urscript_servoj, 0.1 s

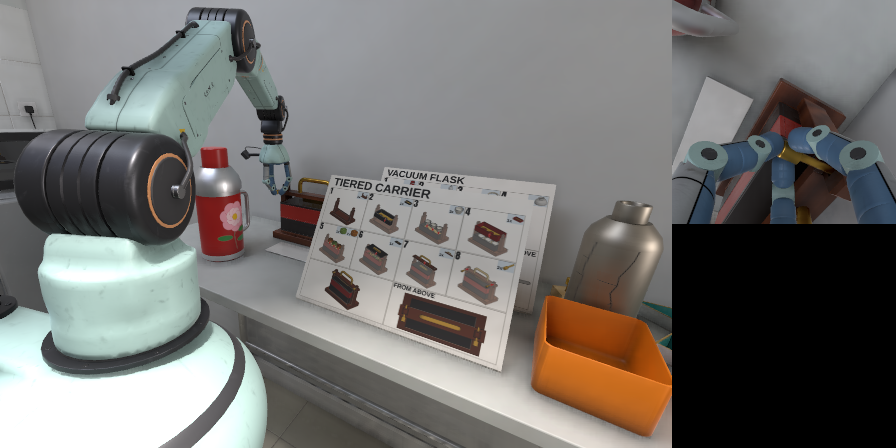R joints -13 46 63 -2 65 28, 630 139 1018, 4 -1 -100, 97 -24 4, 8, tips 0 -9 145, 12 6 147, -13 7 147. Torso joints 315. Base. Camera -258 -314 1238, 91 25 -32, 28 -96 3
servoj([-0.2251, 0.8040, 1.0951, -0.0418, 1.1260, 0.4820])
rq_move(240)
set_thumb([0.000, -0.009, 0.145])
set_index([0.012, 0.006, 0.147])
set_middle([-0.013, 0.007, 0.147])
set_torso([0.315])
set_base([0.000, 0.000, 0.0000])

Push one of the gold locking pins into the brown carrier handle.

servoj([-0.2231, 0.8136, 1.0793, -0.0459, 1.1250, 0.4814])
rq_move(255)
set_thumb([0.000, -0.006, 0.144])
set_index([-0.001, 0.002, 0.141])
set_middle([0.001, 0.004, 0.141])
